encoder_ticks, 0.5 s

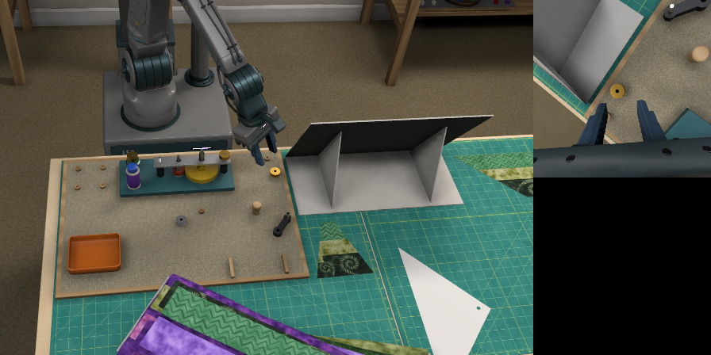R joints -14 5 19 124 17 41 -18, 380 262 88, 5 30 -95, 63 -75 -20, 37. Torso joints 460. Base. Camera 1443 -17 1223, -65 18 -74, 16 98 9
1889,2099,2267,3454,2244,2519,1846,37,460,0,0,2048

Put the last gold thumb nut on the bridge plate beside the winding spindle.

1917,2134,2319,3475,2301,2436,1354,41,460,0,0,2048
